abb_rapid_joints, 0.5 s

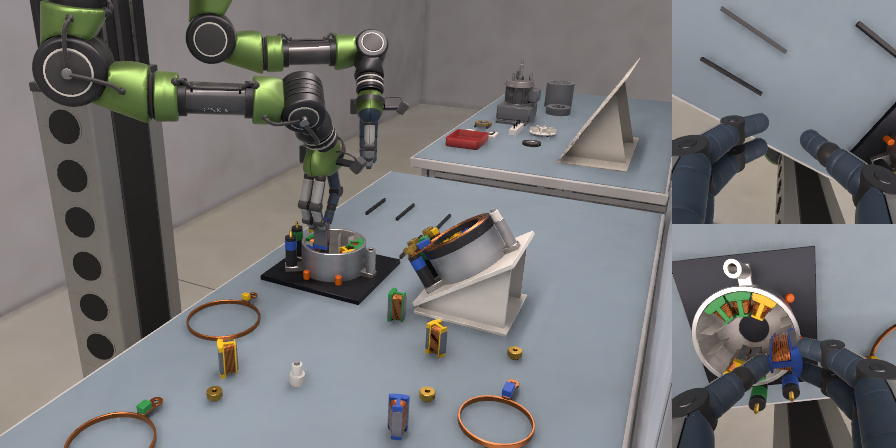R joints -23 -17 103 33 -64 119, 341 -55 926, 0 -3 -100, -25 -97 3, 20, tips 0 -19 145, 12 19 146, -12 18 146. L joints 22 -14 105 40 -96 83, 362 259 951, 0 0 -100, 22 -98 0, 26, tips 0 22 146, 12 -21 147, -12 -21 147. Torso joints 841. Base. Camera 623 -1099 1365, -22 90 -38, 97 24 0
T_ROB_R: MoveAbsJ [-23.2,-17.1,103.0,32.7,-64.1,118.8], vmax, fine, tool0;
T_ROB_R: g_MoveTo 20.3;
T_ROB_R: Set_thumb [0.0,-18.9,144.6];
T_ROB_R: Set_index [11.5,18.5,146.3];
T_ROB_R: Set_middle [-11.5,18.5,146.3];
T_ROB_L: MoveAbsJ [22.0,-14.3,104.6,39.8,-96.3,83.0], vmax, fine, tool0;
T_ROB_L: g_MoveTo 25.8;
T_ROB_L: Set_thumb [0.0,22.1,145.5];
T_ROB_L: Set_index [11.5,-20.8,146.7];
T_ROB_L: Set_middle [-11.5,-20.6,146.6];
Set_torso [841.3];
Set_base [0.0,0.0,0.0];

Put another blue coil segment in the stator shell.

T_ROB_R: MoveAbsJ [-23.4,-16.5,100.2,33.0,-62.4,117.9], vmax, fine, tool0;
T_ROB_R: g_MoveTo 5.6;
T_ROB_R: Set_thumb [0.0,0.2,136.6];
T_ROB_R: Set_index [11.5,1.7,139.5];
T_ROB_R: Set_middle [-11.5,1.6,139.5];
T_ROB_L: g_MoveTo 25.7;
T_ROB_L: Set_index [11.5,-20.9,147.1];
T_ROB_L: Set_middle [-11.5,-20.7,147.2];
Set_base [0.1,0.1,0.0];
